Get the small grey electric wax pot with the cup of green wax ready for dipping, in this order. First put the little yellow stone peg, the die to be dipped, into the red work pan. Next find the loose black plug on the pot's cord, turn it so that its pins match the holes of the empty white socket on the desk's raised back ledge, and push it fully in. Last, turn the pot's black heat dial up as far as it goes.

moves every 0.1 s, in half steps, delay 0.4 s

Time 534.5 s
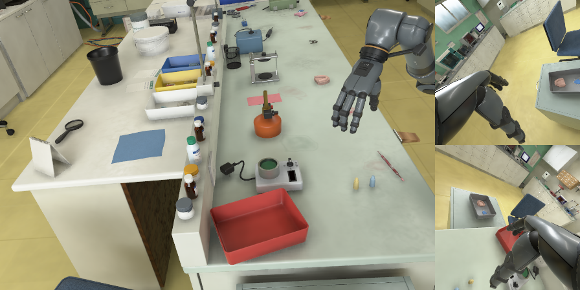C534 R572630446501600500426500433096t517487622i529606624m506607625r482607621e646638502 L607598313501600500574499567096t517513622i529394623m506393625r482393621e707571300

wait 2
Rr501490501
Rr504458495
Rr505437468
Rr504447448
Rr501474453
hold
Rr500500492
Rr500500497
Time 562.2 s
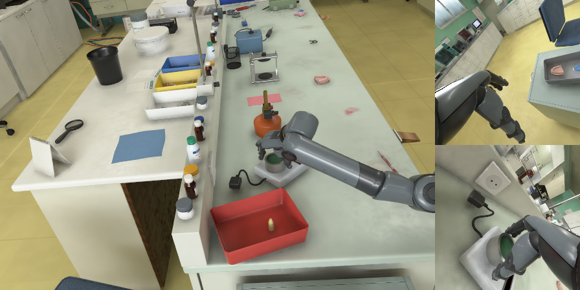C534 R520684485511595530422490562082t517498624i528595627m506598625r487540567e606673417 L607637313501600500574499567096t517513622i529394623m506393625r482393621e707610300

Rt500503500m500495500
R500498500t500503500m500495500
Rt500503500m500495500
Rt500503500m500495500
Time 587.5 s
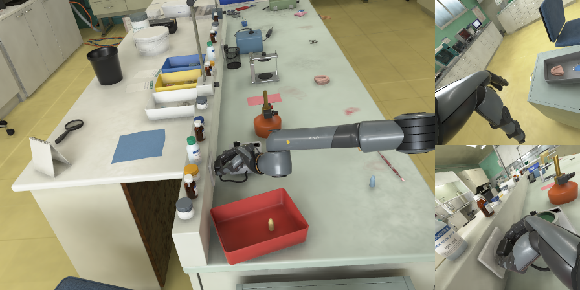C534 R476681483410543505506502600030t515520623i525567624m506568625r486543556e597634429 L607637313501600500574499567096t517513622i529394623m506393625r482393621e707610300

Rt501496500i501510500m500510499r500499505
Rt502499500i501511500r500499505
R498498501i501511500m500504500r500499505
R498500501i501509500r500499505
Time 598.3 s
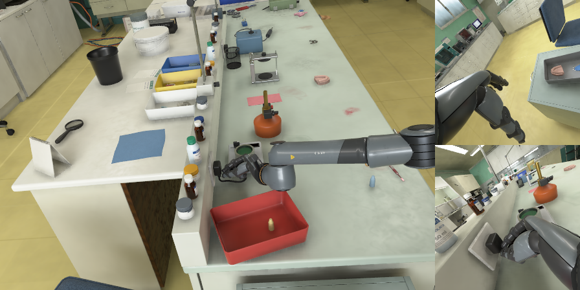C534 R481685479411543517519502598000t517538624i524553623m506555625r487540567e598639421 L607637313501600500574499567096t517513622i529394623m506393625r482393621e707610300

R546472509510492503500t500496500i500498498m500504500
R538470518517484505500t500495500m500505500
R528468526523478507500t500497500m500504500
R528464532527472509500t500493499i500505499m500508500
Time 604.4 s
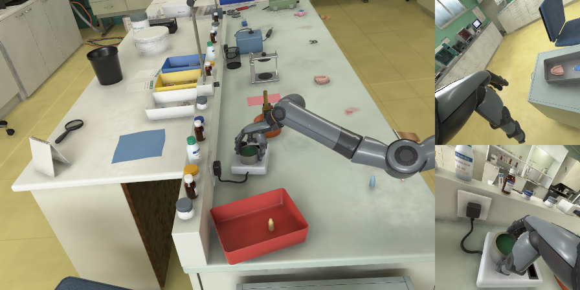C534 R502686500476596487418487555058t516510624i527586625m506584625r487540562e599661438 L607637313501600500574499567096t517513622i529394623m506393625r482393621e707610300

R513502484500530500500
R512502483500530500500
R510502484502530499500t505533494r500501498
R510502484502530499500
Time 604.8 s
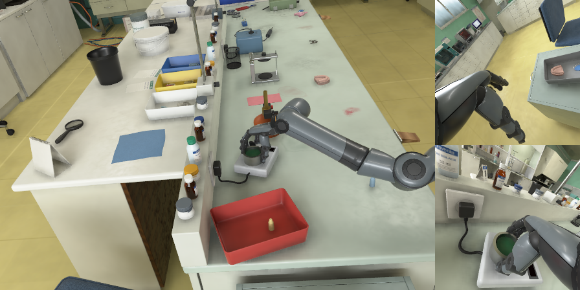C534 R505685497474596493432487572058t516510624i527586625m506584625r487540560e601666430 L607637313501600500574499567096t517513622i529394623m506393625r482393621e707610300

R509502483502528499500
R506502482502528499500
R505502481500530500500
R505502481500530500500e501496489
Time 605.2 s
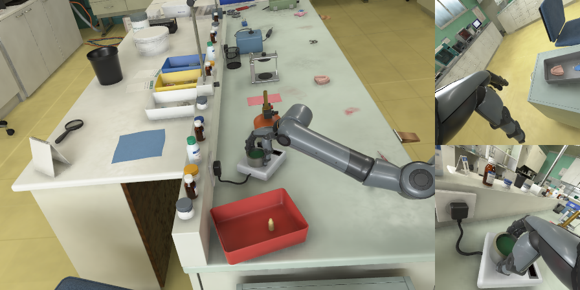C534 R507685495472596498447487584058t515510624i527586625m506584625r487541558e603669425 L607637313501600500575499567096t517513622i529394623m506393625r482393621e707610300

R505502481502530499500
R502502480502530499500t507533494r500501500
R501502482500530500500
R501502482500530500500
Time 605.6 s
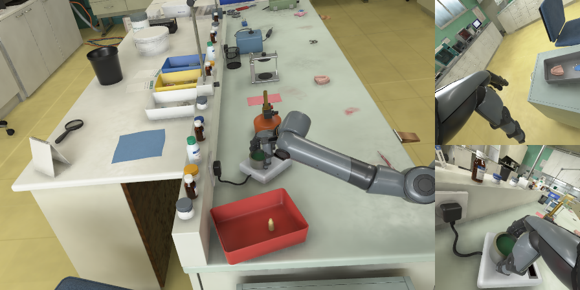C534 R509685491473596505469487594058t515510624i527586625m506584625r487542556e604671423 L607637313501600500574499567096t517513622i529394623m506393625r482393621e707610300

R501502482502528499500
R499502483502524499500
R497502487500520500500
R497500490500516500500
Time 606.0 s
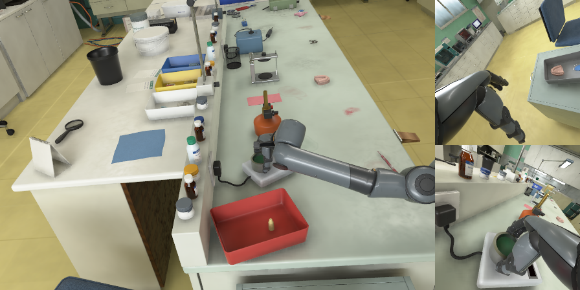C534 R510685486475596511491487599058t516510624i527586625m506584625r486543556e603669422 L607637313501600500574499567096t517513622i529394623m506393625r482393621e707610300

R499500493500510500500
hold
hold
hold
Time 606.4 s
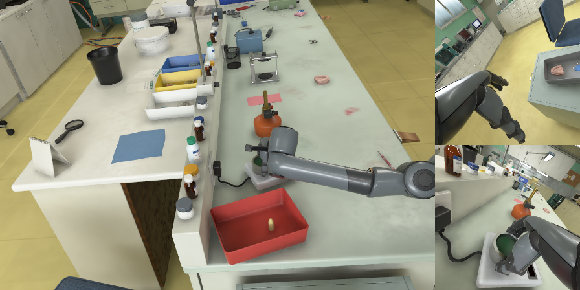C534 R510685483478596515508486599058t516510624i527586625m506584625r486543556e602666424 L607637313501600500574499567096t517513622i529394623m506393625r482393621e707610300

R497500500t504519498i499490499m500490498
Rt500502500i500499500m500499500
Rt500499500i500501500m500501500
Rt500499500i500502500m500502500
Rt500499500i500502500m500502500
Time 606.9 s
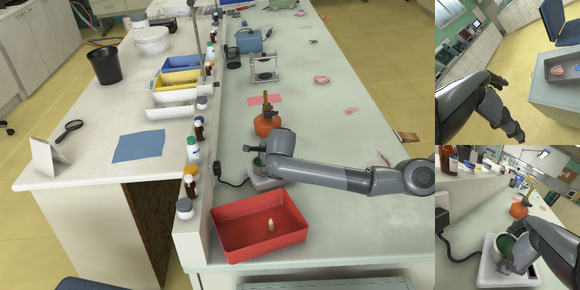C534 R510685482478596516512487598058t516510624i527586625m506584625r486543556e601665424 L607637313501600500575499567096t517513622i529394623m506393625r482393621e707610300

R500496500t501498500i500503500m500502500
R500476500t501492500i501507500m500508500r500499503
R501454502t501494500i500504500m500504500r500499505
R505442503502490499500t501492500i501508500m500508500r500499505
R509442508505476496500t500497500i500504500m500504500r500499505
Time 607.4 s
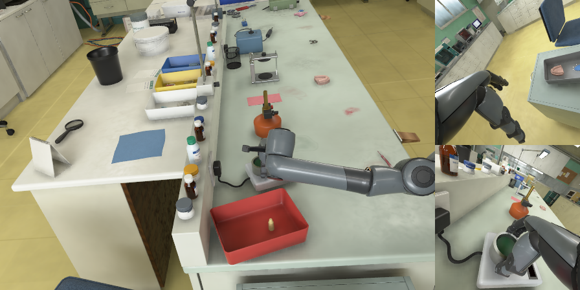C534 R510685482478596516513487598064t516507624i527588625m506586625r486543556e601664425 L607637313501600500574499567096t517513622i529394623m506393625r482393621e707610300

R511460514506462495500t500497500i500504500m500505500r500499505
R517480518508454494500t500502500i500496500m500499500r500499505e515526470
R519490521509450495500t500503501i500498501r500499503
R521490519509448495500t500510501i500495501m500494500r500500499
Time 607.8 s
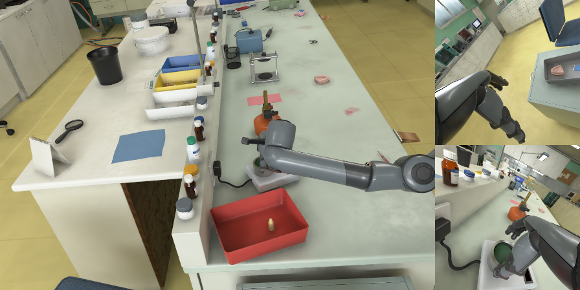C534 R510679482478596516512486598075t517501624i528593625m506592625r487542560e600661424 L607637313501600500574499567096t517513622i529394623m506393625r482393621e707610300

R519490518511448494500t500503500i500497500m500497500r500500501
R518492519509448493500t500503499i500495499m500495500r500500501
R518496519509448493500t500499499i499493499m500495500
R519496518511448494500t500503500i500496500
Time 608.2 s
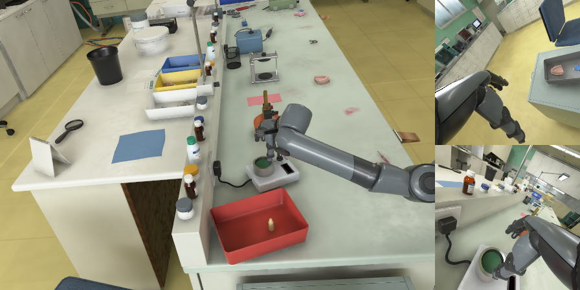C534 R513671486477596514477480595079t517499624i528595625m506595625r487540566e603666418 L607637313501600500575499567096t517513622i529394623m506393625r482393621e707610300

R518498516511446494500t500504500i500495500m500495500
R517498518509446493500t500507500i499493500m500493500
R518498519508448494500t500510500i499490500m500495500
R519500518508448494500t500510500i500495500m500495500
